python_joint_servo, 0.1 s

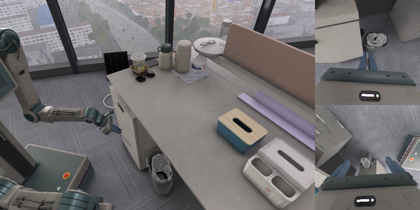R joints 43 5 75 17 -109 84, 722 -245 786, 14 20 -97, -97 -15 -17, 110. L joints -2 -8 103 -23 -67 24, 547 242 598, 54 25 -81, 42 -91 0, 6. Torso joints 625. Camera 945 -404 1503, -17 70 -69, 97 23 -1
right.servo_j([0.751, 0.090, 1.306, 0.293, -1.911, 1.462])
right.gripper.move(0.110)
left.servo_j([-0.035, -0.141, 1.799, -0.396, -1.178, 0.427])
left.gripper.move(0.006)
torso.move(0.625)

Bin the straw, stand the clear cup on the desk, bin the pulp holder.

right.servo_j([0.747, 0.090, 1.302, 0.293, -1.904, 1.460])
left.servo_j([-0.035, -0.141, 1.789, -0.398, -1.168, 0.432])
left.gripper.move(0.000)
torso.move(0.599)
